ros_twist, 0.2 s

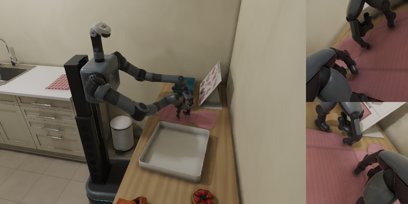R 601 120 866, 0 1 -100, 85 52 0, 44, tips 17 6 120, 27 88 122, 6 44 75, -13 40 67. L 636 263 855, 10 -17 -98, -50 84 -20, 25, tips 23 -19 106, 27 -77 109, 6 -44 75, -13 -40 67. Base. Camera 553 -1270 1851, -11 84 -53, 99 12 -3

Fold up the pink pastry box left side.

right_twist: {linear: {x: 0.002, y: 0.004, z: 0.000}, angular: {x: 0.00, y: 0.00, z: 0.00}}
right_gripper: {position: 0.029}
right_thumb: {thumb_x: 0.000, thumb_y: 0.000, thumb_z: 0.000}
right_index: {index_x: 0.000, index_y: 0.000, index_z: 0.000}
right_middle: {middle_x: 0.000, middle_y: 0.000, middle_z: 0.000}
right_ring: {ring_x: 0.000, ring_y: 0.000, ring_z: 0.000}
left_twist: {linear: {x: -0.012, y: -0.034, z: -0.008}, angular: {x: 0.01, y: -0.01, z: 0.01}}
left_gripper: {position: 0.029}
left_thumb: {thumb_x: -0.011, thumb_y: 0.009, thumb_z: 0.006}
left_index: {index_x: 0.000, index_y: 0.000, index_z: 0.000}
left_middle: {middle_x: 0.000, middle_y: 0.000, middle_z: 0.000}
left_ring: {ring_x: 0.000, ring_y: 0.000, ring_z: 0.000}
cmd_vel: {linear: {x: 0.000, y: 0.000}, angular: {z: 0.00}}
